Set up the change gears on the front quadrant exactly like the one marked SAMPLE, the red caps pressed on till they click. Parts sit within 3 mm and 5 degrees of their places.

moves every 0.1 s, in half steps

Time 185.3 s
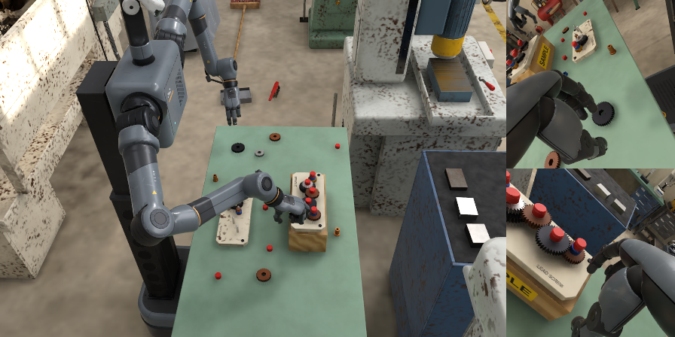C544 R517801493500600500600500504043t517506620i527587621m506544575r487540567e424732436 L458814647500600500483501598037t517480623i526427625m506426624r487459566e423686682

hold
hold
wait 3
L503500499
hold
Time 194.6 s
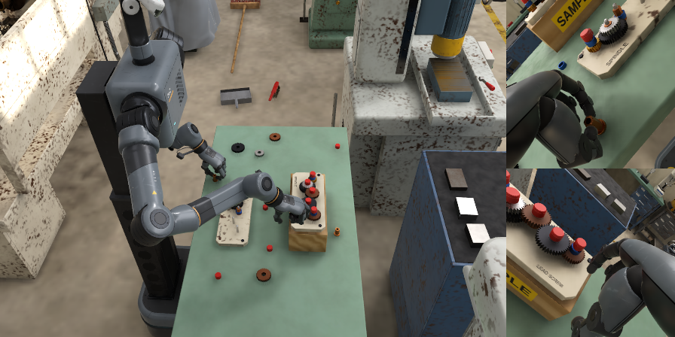C544 R517801493500600500600500504043t517506620i527587621m506544575r487540567e424732436 L444838582500600500407500536003t517469608i525442609m506456575r487460567e372748652

L500492500t500499499i500502499
L501480498t501495498i500505497m500500497r500500497
L502464496t501491496i499509495
L508442492499500497500t501491496i499509495m500500497r500500497
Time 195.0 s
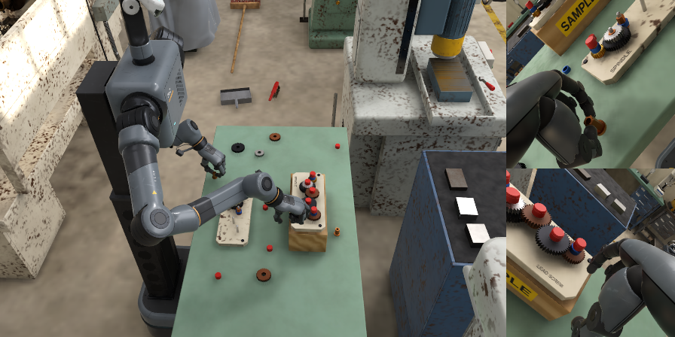C544 R517801493500600500600500504043t517506620i527587621m506544575r487540567e424732436 L444832582500600500407500536002t517468607i525443609m506456572r487460564e372746653

L515426485t501489496i499511494m500500497r500500497
L533430464499498497500m500500497r500500497
L551444441m500500497r500500497
L561466424m500500497r500500497
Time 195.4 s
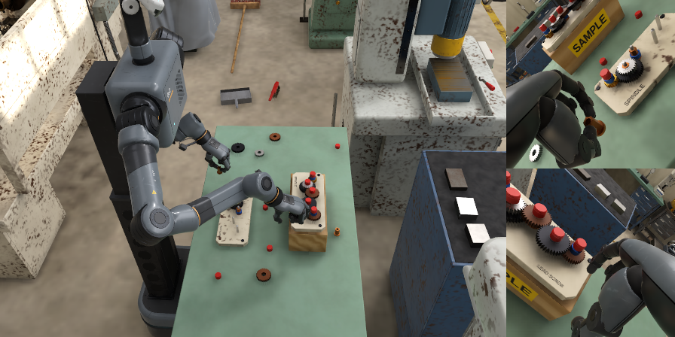C544 R517801493500600500600500504043t517506620i527587621m506544575r487540567e424732436 L452818572502600499406502535002t516468607i525443609m506456569r487460561e373750651

L558482414499500497500m500500497
L547492405m500500497r500499497e544572423
L533496401499500497500e541562418
L524498397499500497500t503490496m500500497e536550415
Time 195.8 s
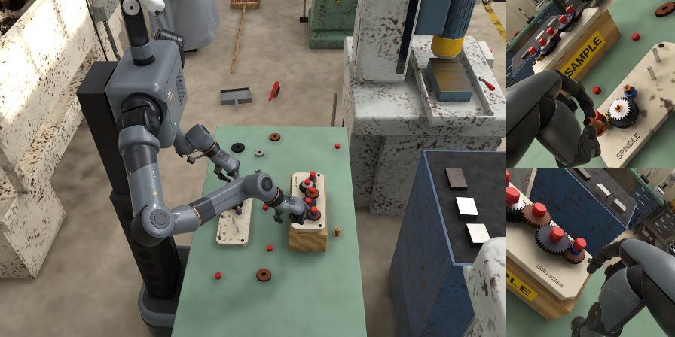C544 R517801493500600500600500504043t517506620i527587621m506544575r487540567e424732436 L462817552504600499406504535002t516467607i525443609m506456566r487459558e383765635

L518498397499500497500m500499498r500499499e532538414
L513498397497498497500e531528416
L512502401497498497500
L509508413499500497500
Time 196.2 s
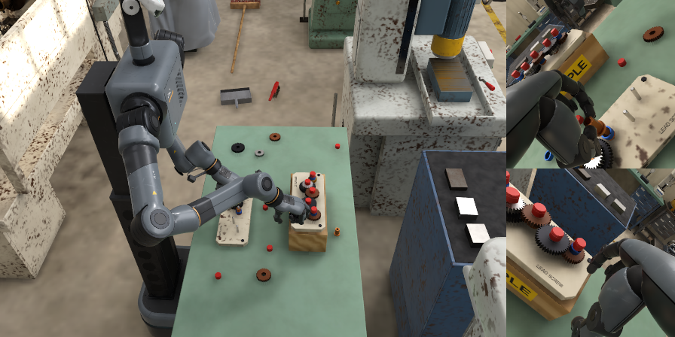C544 R517801493500600500600500504043t517506620i527587621m506544575r487540567e424732436 L465818530506600499406506534002t517468607i525443609m506455564r487458557e390772616

L507514431
L504520456
L500522478498500499500
hold
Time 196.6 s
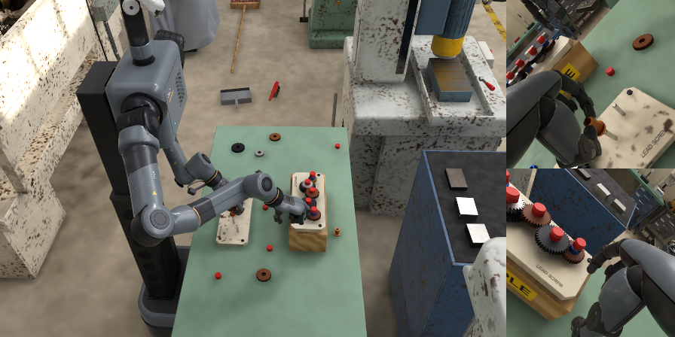C544 R517801493500600500600500504043t517506620i527587621m506544575r487540567e424732436 L465822521507600499406507534002t517468607i525443609m506455564r487458557e394773608

L499504502
hold
hold
L502504501494500504500
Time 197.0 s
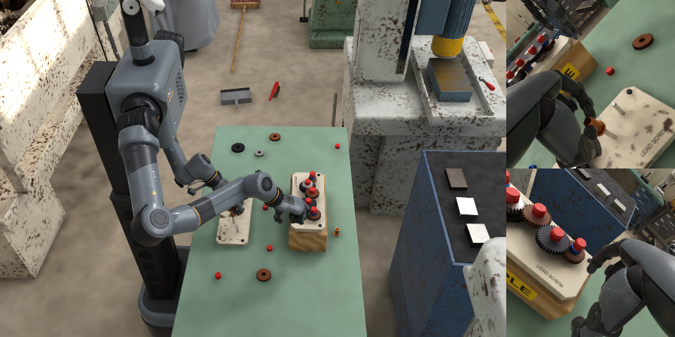C544 R517801493500600500600500504043t517506620i527587621m506544575r487540567e424732436 L465822521507600498406507534002t517468607i525443609m506455564r487458557e394773608

L502510501491500507500
L502518501493500506500
L500522500497500503500
L500516500
